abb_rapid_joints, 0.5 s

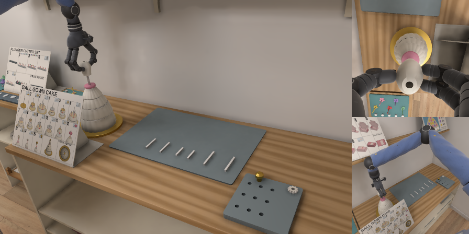R joints 109 15 -116 94 -67 16 -12, 796 11 311, 1 1 -100, -100 0 -1, 40, tips 0 -34 159, 15 28 160, -15 28 160. Torso joints 906. Base. Camera -150 -1113 788, 72 49 -49, 52 -85 -10
MoveAbsJ [108.7,15.5,-115.9,94.2,-67.4,15.5,-12.0], vmax, fine, tool0;
g_MoveTo 40.0;
Set_thumb [0.0,-34.4,158.5];
Set_index [15.2,28.0,160.2];
Set_middle [-15.2,28.1,159.8];
Set_torso [905.8];
Set_base [0.0,0.0,0.0];

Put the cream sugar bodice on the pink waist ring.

MoveAbsJ [105.2,15.3,-116.9,93.8,-65.6,12.2,-12.1], vmax, fine, tool0;
g_MoveTo 25.3;
Set_thumb [0.0,-31.0,157.0];
Set_index [15.2,24.5,159.1];
Set_middle [-15.2,25.4,159.0];
